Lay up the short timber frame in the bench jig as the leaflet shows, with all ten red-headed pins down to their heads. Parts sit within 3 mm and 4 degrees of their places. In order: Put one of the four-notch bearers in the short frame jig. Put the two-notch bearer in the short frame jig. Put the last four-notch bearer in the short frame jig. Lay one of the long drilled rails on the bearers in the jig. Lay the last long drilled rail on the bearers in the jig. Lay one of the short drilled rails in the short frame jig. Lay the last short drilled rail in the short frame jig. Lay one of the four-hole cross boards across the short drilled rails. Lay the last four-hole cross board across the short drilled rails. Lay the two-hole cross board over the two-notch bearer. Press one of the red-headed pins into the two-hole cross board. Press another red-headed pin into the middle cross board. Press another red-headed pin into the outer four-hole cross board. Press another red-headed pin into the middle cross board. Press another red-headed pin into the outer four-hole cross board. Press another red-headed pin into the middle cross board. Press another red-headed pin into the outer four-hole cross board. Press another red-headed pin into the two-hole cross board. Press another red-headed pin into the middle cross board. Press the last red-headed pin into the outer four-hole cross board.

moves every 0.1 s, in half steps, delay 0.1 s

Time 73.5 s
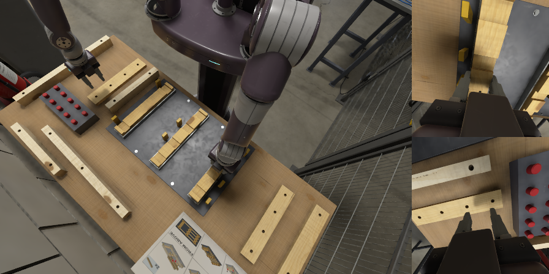C569 R397676375501600500430501429044e417553388 L525676287498600497422501563044e535555317

R465498525500538500500
R463498525500538500500
R463498525500538500500
R463496525500538502500
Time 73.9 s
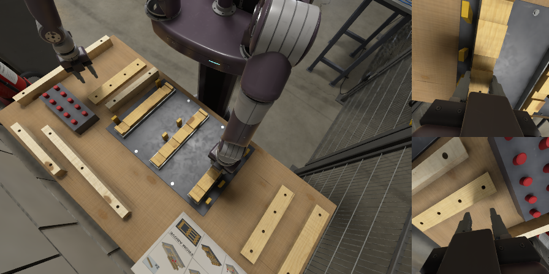C569 R389676380501600500413501451044e413554392 L525676287498600497422501563044e535555317

R465496525502538502500
R465496525502538500500
R463496525500538500500
R465496525500540500500
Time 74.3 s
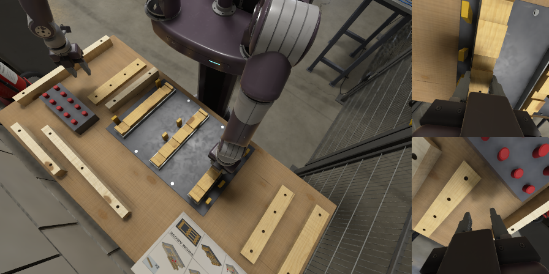C569 R381675385501600501403501477044e409555396 L525676287498600497422501563044e535555317

R465498525500540502500
R463496525500538502500
R465496525500538500500 L502498502
R464496523500538500500
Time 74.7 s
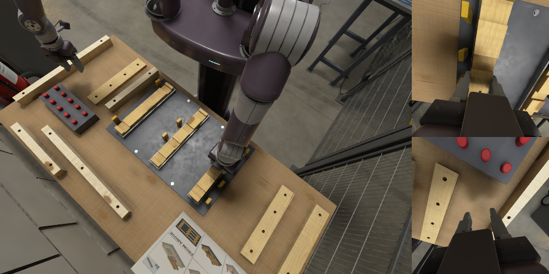C569 R373675390501600500400501506044e406557401 L525676287499600497422501563044e535555317

R465498525500538502500
R463498525500538502500
R465500525500538500500
R464500523500536500500
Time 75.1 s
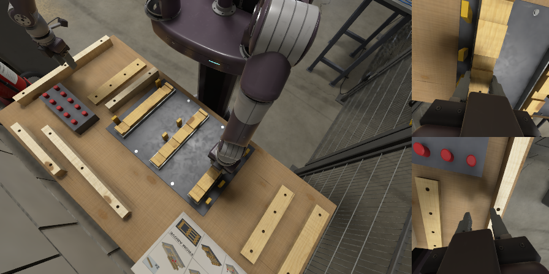C569 R365675395501600500406501534044e403560404 L525676288499600497422501563044e535555317

R466500523500534502500
R472502521502530502500
R478504516500524500500
R486508510500516500500
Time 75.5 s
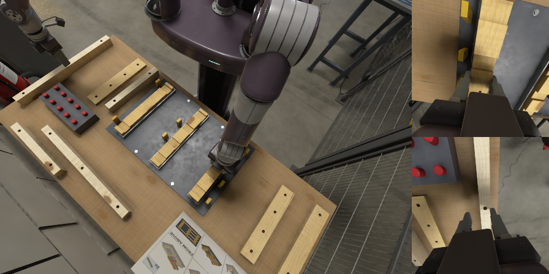C569 R357676399501600500417501556044e400564407 L525676288499600497422501563044e535555317

R492508506500510502500
hold
hold
hold
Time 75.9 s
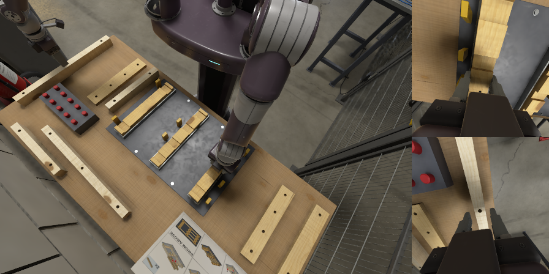C569 R355678401501600500423500563044e399566408 L525676288499600497422501563044e535555317

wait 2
R504498500 L504498500
hold
L504498500
hold
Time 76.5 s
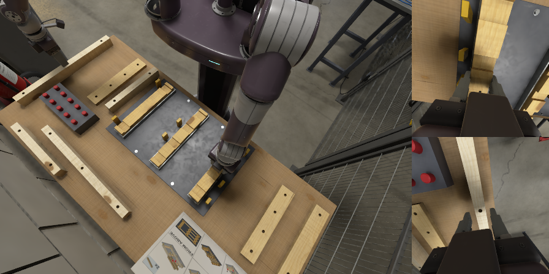C569 R355678401501600500422500563044e399566408 L526676287499600497422501563044e535556317

hold
L504504500
L504512500498500502500
L502516500
L502516502496500502500
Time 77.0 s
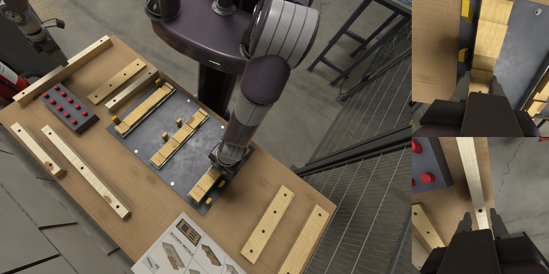C569 R355678401501600500422500563044e399566408 L526678287498600497422501563044e535557316

L504512504498500500500
L506508506
L504506504504500498500
L502510502506500496500
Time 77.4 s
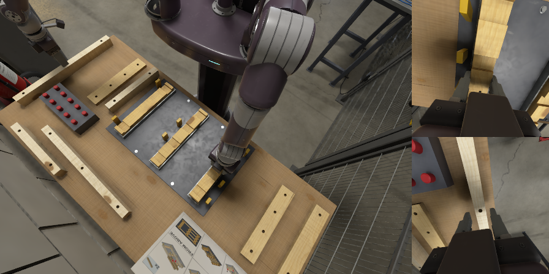C569 R355678401501600500422500563044e399566408 L526681288498600495422501563044e535559315

L502512500
L502514500
L502512500500500500500
L502508500
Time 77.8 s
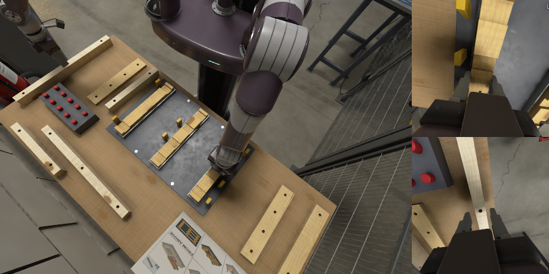C569 R355678401501600500422500563044e399566408 L526684287500600498422501563044e534562314

L502502500
hold
hold
R502510500
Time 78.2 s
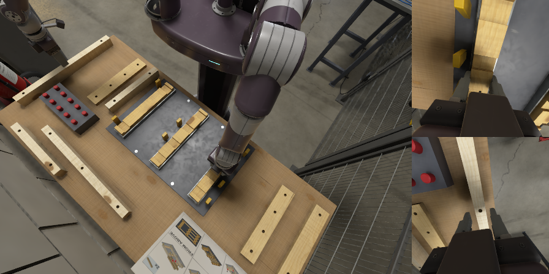C569 R355678401501600500422500563044e399566408 L526685287500600499422501563044e534563313

R502526500
R504538502
R504542502
R502532502
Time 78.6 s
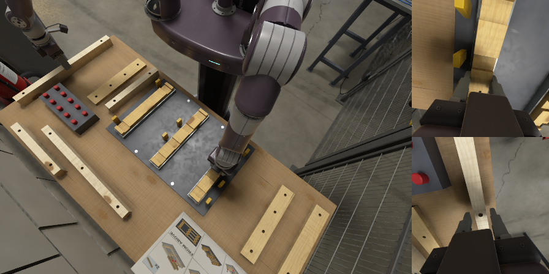C569 R355684401501600500422501563044e397570408 L526685287500600499422501563044e534563313

R502520502
hold
hold
R502496500
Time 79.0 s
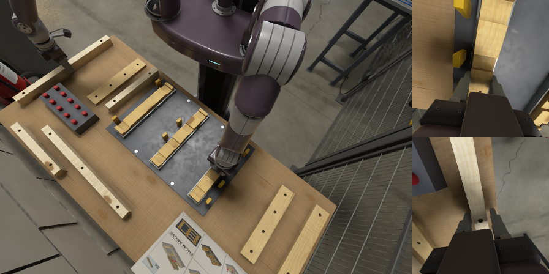C569 R355688401501600500422500563044e396574408 L526685287500600499422501563044e534563313

R502498500500500500460
R502498500500500500460
R502498500500500500460
R502498502500500500490
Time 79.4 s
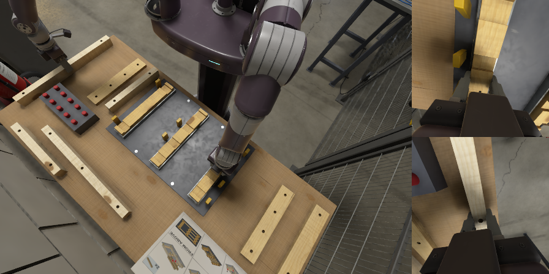C569 R355688401501600500422501563028e396574408 L526685287500600499422501563044e534563313

R502498502500500500490
R502498502500500500490
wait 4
R504482500 L502500502500500500511
R506462500500502500500 L502496502
R516432496500504500500 L502484502
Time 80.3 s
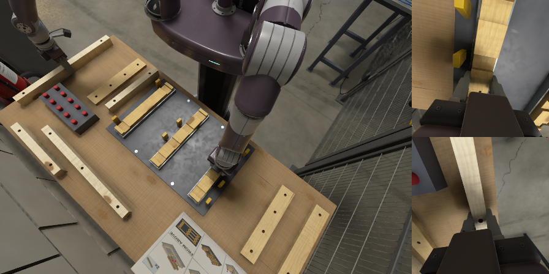C569 R356688401501600500422501563028e396574408 L526685287500600499422501563055e534563313

R534412489500508500500 L506466500
R560416479500516500500 L524444501
R583438470500524500500 L544428503
R599464466500528498500 L566426507
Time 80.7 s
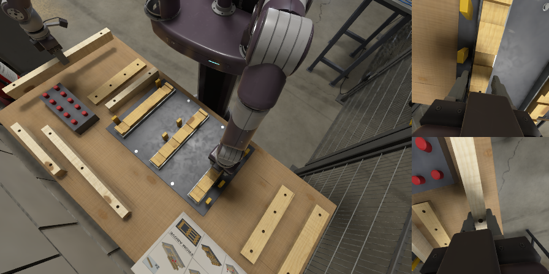C569 R362673398500600500427500568028e403559407 L527679288500600498423501563055e536557316

R605484462500528496500 L582432506500498500500
R607494460500530496500 L592436508
R609496462500530498500 L594438508
R609494462500530498500 L596440508502498498500
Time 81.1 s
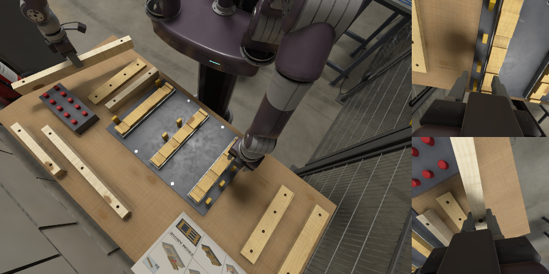C569 R383668391500600500444500583028e413549401 L543664289499600498422501563055e548545323

R609494462500528498500 L596440510
R607496462500528498500 L596438508
R607496462500530498500 L596440508
R607496462500530498500 L592442508
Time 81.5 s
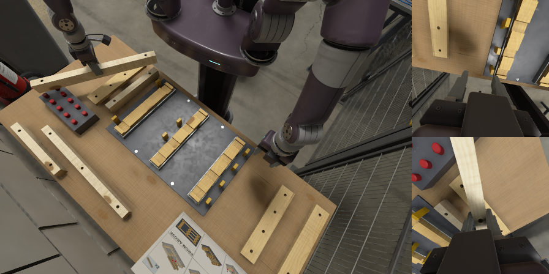C569 R405668382500600501464499593028e424544393 L563651290500600498422501562055e559536331

R607496462500528498500e551488451 L588446508502498498500e520488520
R607496464498528498500 L578454506
R607496464498530498500 L562468507
R607496464500530498500 L542484507
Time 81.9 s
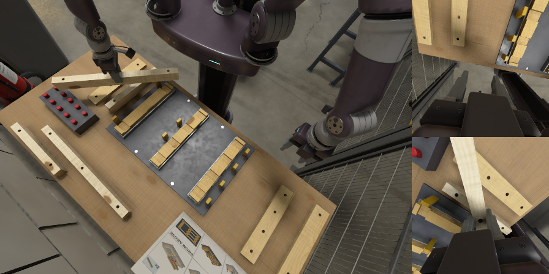C569 R427667374500600501486499599028e435541383 L581640292500600499421501561055e567532338

R605494460502528498500 L526496503
R603492458500528498500 L512502502
R603490458498528498500
R603490460498528498500e592496490 Le500502500
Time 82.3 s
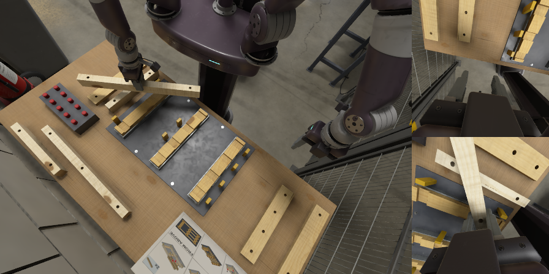C569 R449668367500600502509498600028e451540372 L587639292500600499421501561055e569532338

R603490458498528498500 L500496504
R603490458498530498500
R605490456498530498500e586500496
R607490456498528496500e548498511 Le504496494
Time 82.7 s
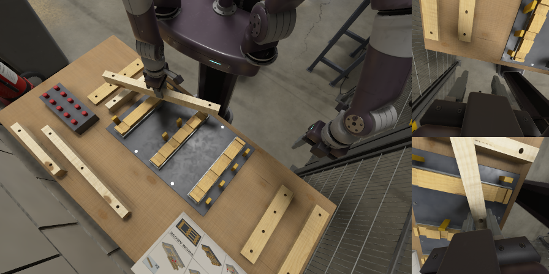C569 R470667359499600501531500595028e470540366 L587639292501600499421501561055e569532339

R603490458500528498500
R605492462500528498500
R599496464498526498500
R585500468498522496500
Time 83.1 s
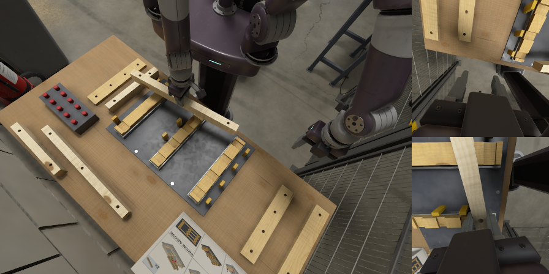C569 R492666350500600501551499586028e486541367 L588639292501600499421501561055e569531338

R568506477498518498500
R542510487498512498500
R522510494498506498500
R510504498
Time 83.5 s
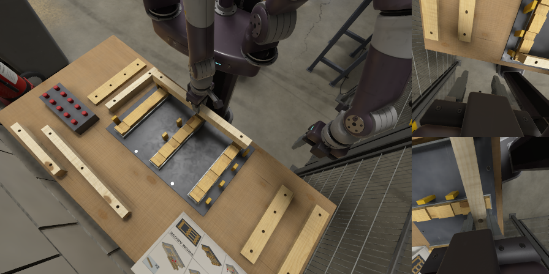C569 R506668345500600500562500578028e495544366 L588639292501600499421501561055e569531338

hold
R500498502
hold
hold
hold
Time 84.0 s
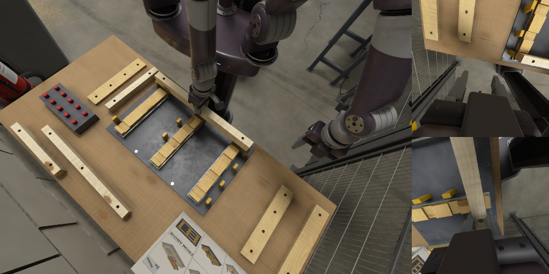C569 R507669344501600499563500578028e496545366 L587639292501600499421501561055e569531338

hold
hold
R496498504 L496498504
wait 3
R500504502
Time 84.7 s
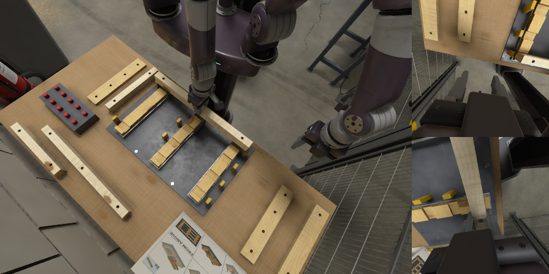C569 R507669344501600499563500578028e496545366 L587639292501600499421501561055e569531338

R500512502
R500516502500500498500
R498516504
R496512506
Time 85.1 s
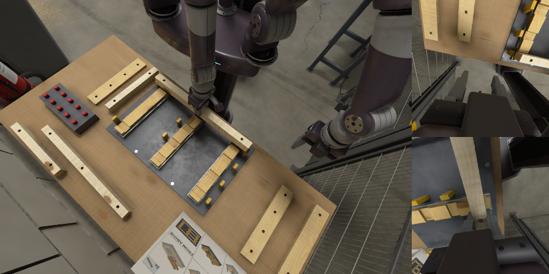C569 R507672344501600500563499578028e497548364 L587639292501600499421501561055e569531338

R496506506
R496506504500500502500
R498510504502500504500
R498512504
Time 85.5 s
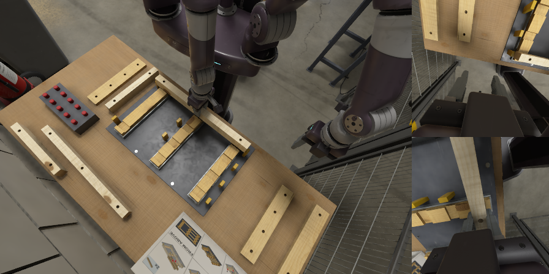C569 R506675345500600500563500577028e497549363 L587639292501600499421501561055e569531338

R500512502 L498496504
R500512502
R500508502500500500500
R500504502
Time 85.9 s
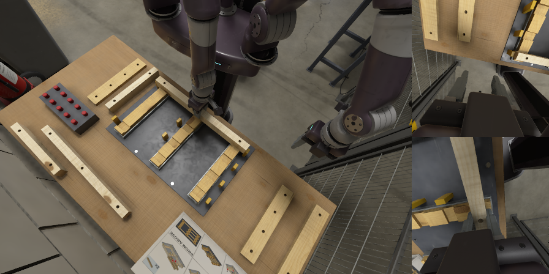C569 R506678345500600501563500577028e498552361 L587638292501600499421501561055e569531338

hold
hold
R498500502500500500511
hold
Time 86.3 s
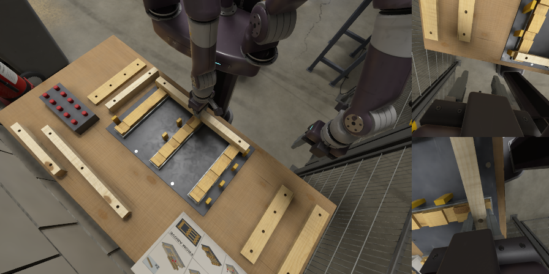C569 R507678345499600501563500578028e499553361 L587638293501600499421501561055e569531338

hold
R500498504
R500494504
R500484502
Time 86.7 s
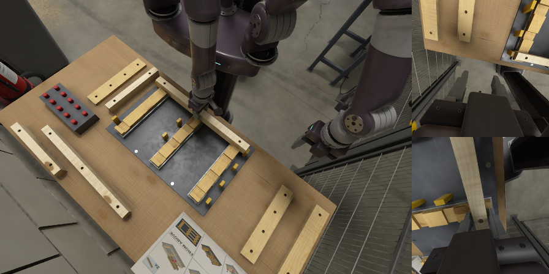C569 R506678345499600501563500577039e499553361 L587639292501600499421501561055e569531338

R498474502
R498462502
R500454502
R500460502
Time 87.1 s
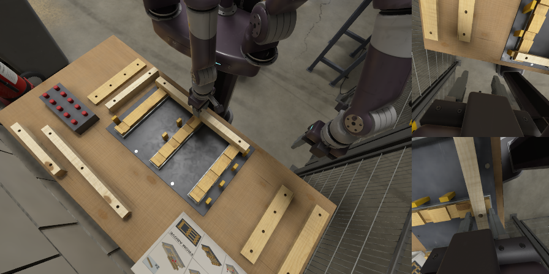C569 R506671345499600501563500577039e497547365 L587638292501600499421501561055e569531338

R500474502
hold
R498496502
hold
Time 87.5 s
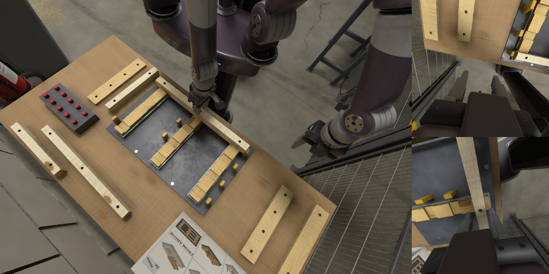C569 R507668345499600501563500577039e496544367 L587638292501600499421501561055e569531338

hold
B501500500
B508499495
B521498485
B536496475
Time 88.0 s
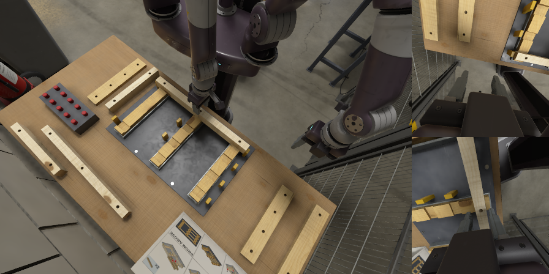C569 R506667344499600501564500577039e495544366 L586638292500600499421501562055e568531337

B547494467
B555492461
B559492459
B557493460
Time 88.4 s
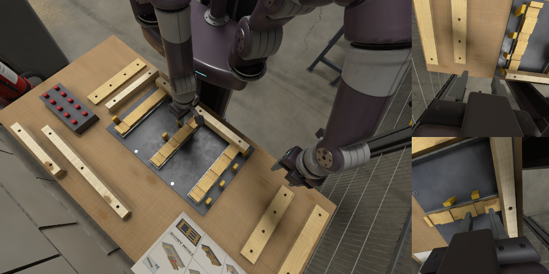C569 R489668330499600501570500571039e480545353 L564639270500600499427501569055e550531318

B550493464
B540495471
B527497481
B512499491
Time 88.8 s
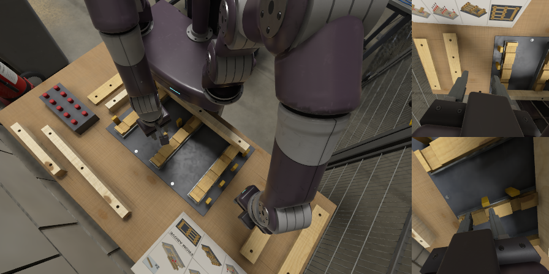C569 R467668316500600501577499563039e462544340 L536639249501600499435501576055e528531298

hold
hold
hold
hold
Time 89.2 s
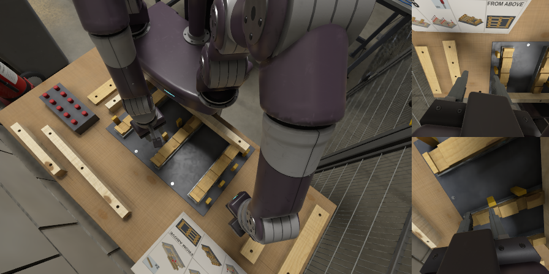C569 R465667315499600501578500562039e459544338 L533638247500600499436501577055e525531295

hold
hold
hold
hold
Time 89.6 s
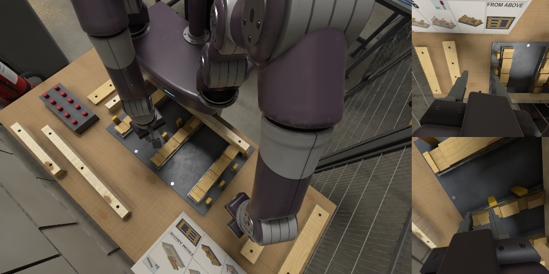C569 R464668314500600501578500562039e459544338 L532639246501600499436501577055e524531295

R484500496
R464502487500498500500
R435506473500494500500
R413508464500492500500
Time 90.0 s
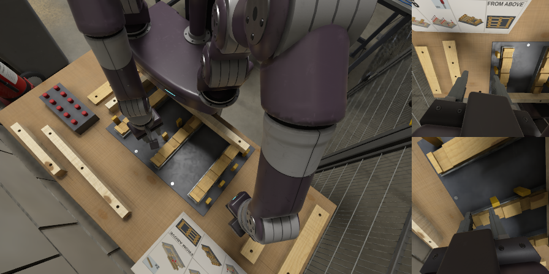C569 R460668312500600501578500563039e454546336 L533638246500600499436501577055e525531295

R399510458498492500500
R395508456498492500505
R395508456498492502500
R395510456498492502500
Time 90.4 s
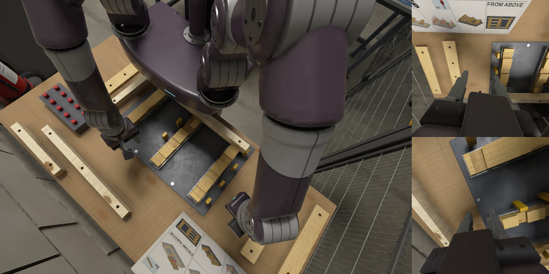C569 R442670304501600501574499567040e443549333 L532638246500600499436501577055e525531295

R395510456498492502500
R395508454500490502500
R397510456500490502500
R403512458498492502500
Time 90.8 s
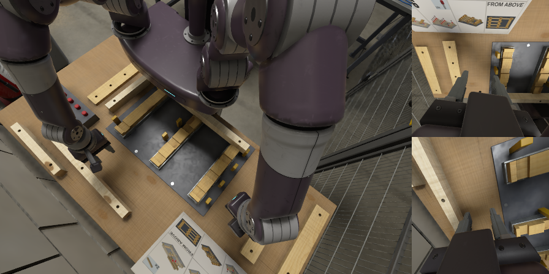C569 R420672295501600501570498572044e429555330 L532638246500600499436501577055e525531295

R417514466498494502500
R433514473498496502500
R458514485498496502500
R478512492
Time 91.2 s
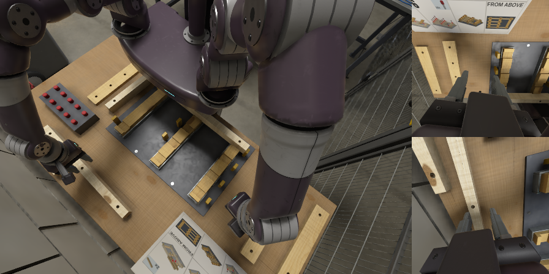C569 R403676287501600501567498575044e419564328 L532638246500600499436501577055e525531295

R492508498
hold
hold
R500498502
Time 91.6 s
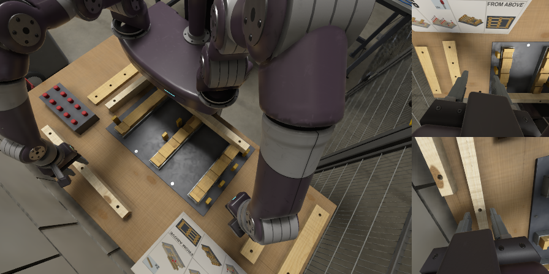C569 R400678286500600501566499575044e417567328 L533638246500600499436501577055e525531295

R500500502
R498512502
R498526502
R498538502
R500542502
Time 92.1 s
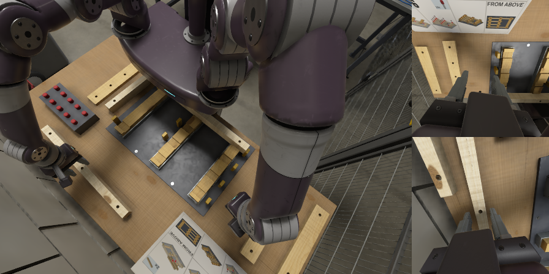C569 R400681286500600501566499575044e417569327 L532638246500600499436501577055e525531295

R500534504
R500520502
R500508502
hold
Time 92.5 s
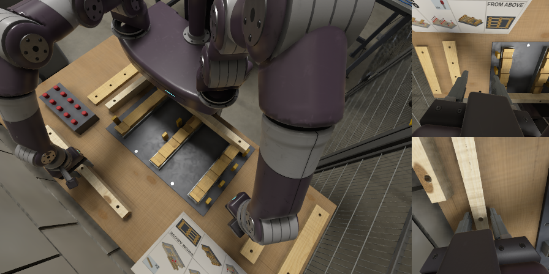C569 R400688286500600501566499575044e416575325 L532638246500600499436501577055e525531295

hold
R500498504500502500460
R500500502500502500460
R500500502500500500461
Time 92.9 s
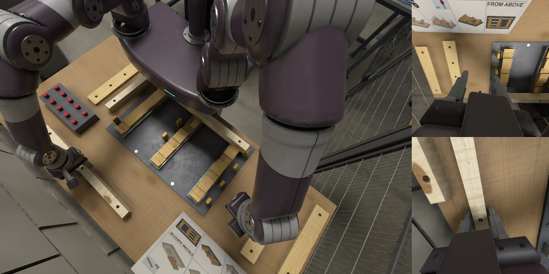C569 R400688286500600501566499575027e416575325 L532638246500600499436501577055e525531295

hold
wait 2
R500484502
R502462504
R516430504
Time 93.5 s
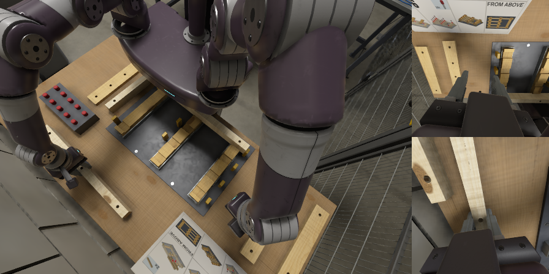C569 R400687286500600501566499575028e416575325 L532639246500600499436501577055e525531295

R534410509
R562416513
R586438518500498500500
R602464520
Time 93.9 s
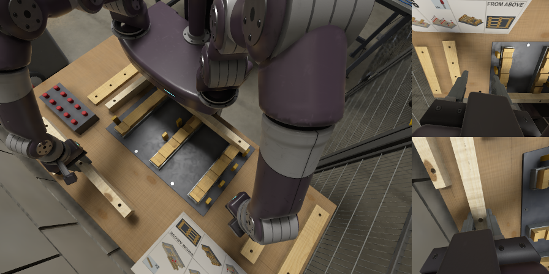C569 R409671287499600500566500575028e422561329 L533638246500600499436501577055e525531295

R608482520500498498500
R612492522
R614494522500496498500
R614494522
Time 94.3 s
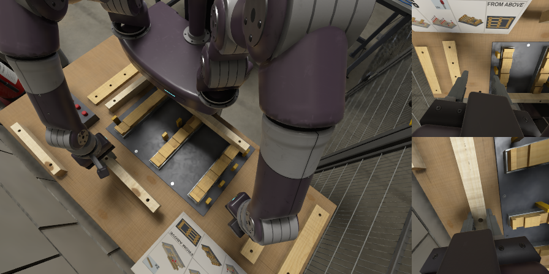C569 R435667291499600500565501576028e439552331 L532639246500600499436501577055e525531295

R612494522
R610494522500498498500
R604496520
R590500518500498498500
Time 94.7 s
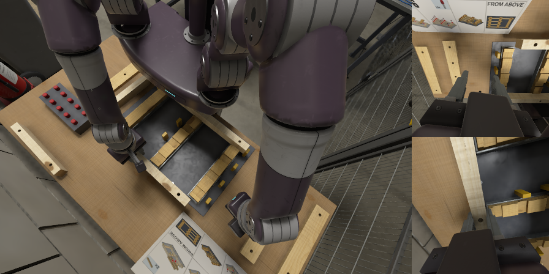C569 R455667295499600500564501577028e450550332 L533638246500600499436501577055e525531295

R572504514
R546508511500498498500
R526510505
R510506504
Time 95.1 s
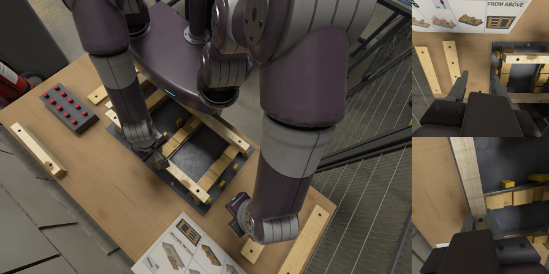C569 R468668297500600500564500577028e459551333 L533638246500600499436501577055e524531295

hold
R500496502
hold
hold
R500504502498500498500
